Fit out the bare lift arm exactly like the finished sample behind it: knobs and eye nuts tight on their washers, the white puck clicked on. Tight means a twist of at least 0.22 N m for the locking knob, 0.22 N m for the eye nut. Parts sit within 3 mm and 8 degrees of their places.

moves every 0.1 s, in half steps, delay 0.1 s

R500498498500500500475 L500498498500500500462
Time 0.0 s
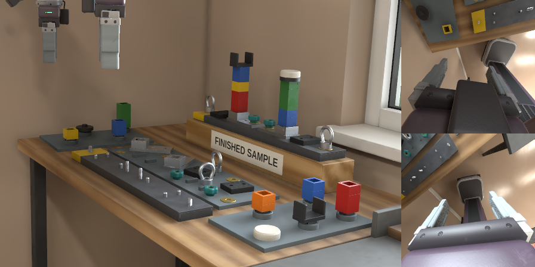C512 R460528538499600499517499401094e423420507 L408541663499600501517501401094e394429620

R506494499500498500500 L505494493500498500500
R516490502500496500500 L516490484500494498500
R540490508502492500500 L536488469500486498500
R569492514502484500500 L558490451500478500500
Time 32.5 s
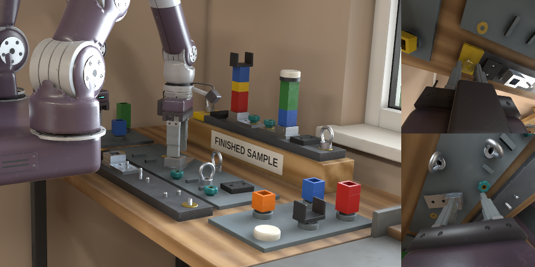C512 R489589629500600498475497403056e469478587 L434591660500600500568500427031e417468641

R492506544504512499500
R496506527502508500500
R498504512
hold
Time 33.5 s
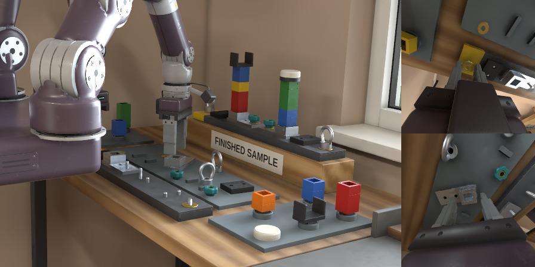C512 R487591638500600499467499406056e468484593 L434591660500600501568500427031e417468641

R501498496
hold
hold
R500506498 L500502498
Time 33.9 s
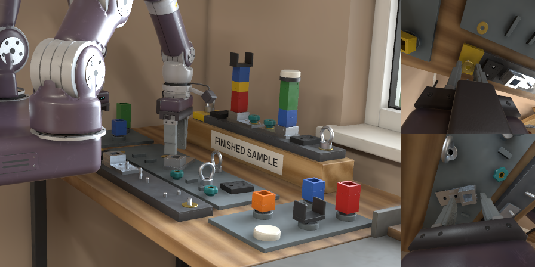C512 R488591637500600499467499406056e468484593 L434591660500600501568500427031e417468641

R500512498 L498508498
R500516500 L498510498
R498520500 L500508498
R497520496 L500504498
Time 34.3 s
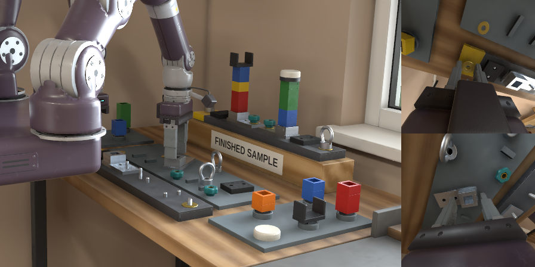C512 R488594638500600499467499406056e469485594 L434593660500600500568500427031e418470642

R499518496 L500504498
R500512498 L500504498
R500506498500502500460 L500506498
R500502498500500500460 L500510498
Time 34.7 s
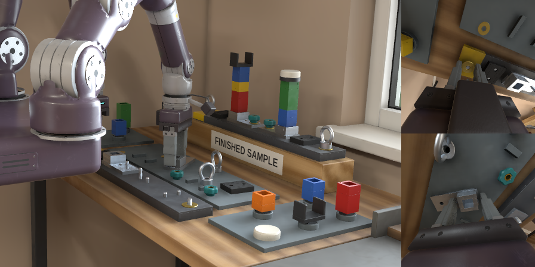C512 R488598637500600499467499406056e469488595 L434595660500600501568500427031e419471643

R500500498502500500460 L500514498
R500498498502500500490 L500510498
R500498498500500500490 L500504498
R500498498500500500490
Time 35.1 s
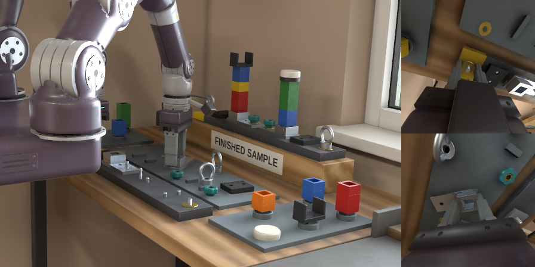C512 R488598637500600499466499406040e469488595 L434597660500600500568500427031e420473645

R500496498
R500486498
R500474498
R500464498
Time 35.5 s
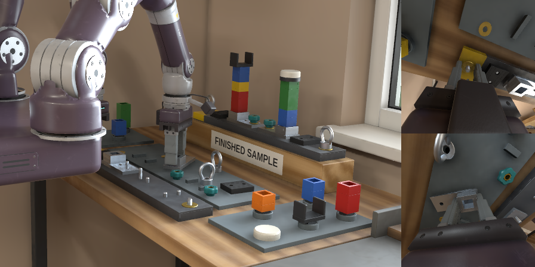C512 R488597637500600498466498406040e469488595 L434597660500600500568500427031e420473645

R500460498
R500472498
hold
hold
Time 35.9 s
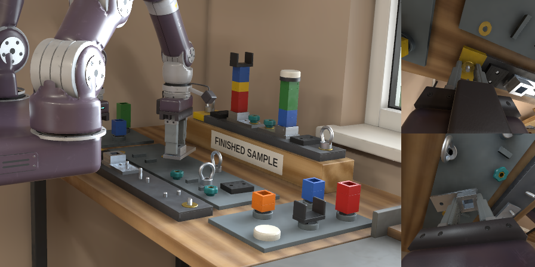C512 R488591637500600498466498406040e468484593 L434597660500600500568500427031e420473645

hold
R497484490502496500500 L500498498500500500515
R495472480502490500500 L500498498500500500505
R492468459502480500500
